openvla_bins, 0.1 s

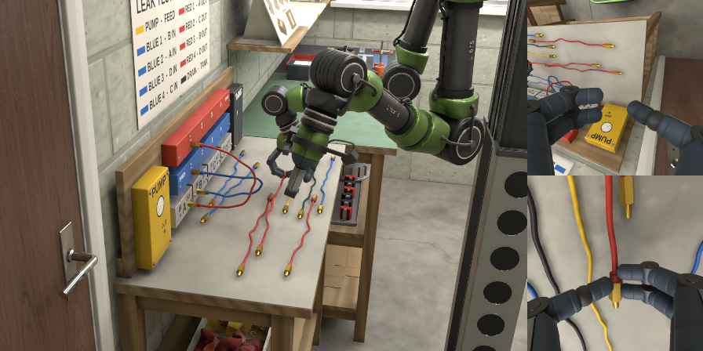R 62 5 1791, -18 89 42, -96 -25 11, 4, tips 0 -10 126, 12 11 131, -12 12 130. L 63 19 1141, -17 65 74, -37 65 -66, 24, tips 0 21 129, 12 -20 130, -12 -20 130. Base. Camera 1614, 2 -92 -40

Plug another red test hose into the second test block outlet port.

126 126 126 128 118 126 0 128 128 128 128 128 128 128 128 128 128 128 128 128 128 128 49 128 128 128 128 128 128 128 128 128 128 128 128
